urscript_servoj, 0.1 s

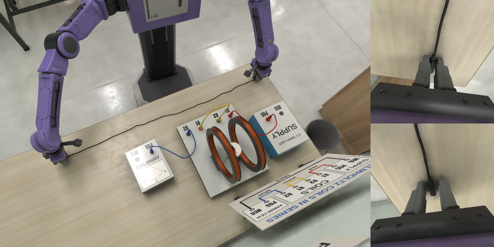R joints 109 43 15 41 -15 -75 83, 570 -610 14, 2 -12 -99, 100 9 1, 28. L joints 138 0 -12 107 12 -37 93, 477 345 14, -1 12 -99, -100 -9 0, 14. Torso joints 730. Base. Camera 975 -251 1059, -34 16 -93, 34 94 4
servoj([1.8938, 0.7491, 0.2604, 0.7194, -0.2660, -1.3015, 1.4547]) # right
rq_move(179) # right
servoj([2.4163, -0.0075, -0.2131, 1.8601, 0.2179, -0.6512, 1.6290]) # left
rq_move(218) # left
set_torso([0.730])
set_base([0.000, 0.000, 0.0000])

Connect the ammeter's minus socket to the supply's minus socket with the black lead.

servoj([1.8873, 0.7494, 0.2612, 0.7176, -0.2660, -1.2977, 1.4519]) # right
rq_move(255) # right
servoj([2.4111, -0.0090, -0.2128, 1.8573, 0.2181, -0.6505, 1.6309]) # left
rq_move(255) # left
set_base([0.000, 0.000, -0.0001])
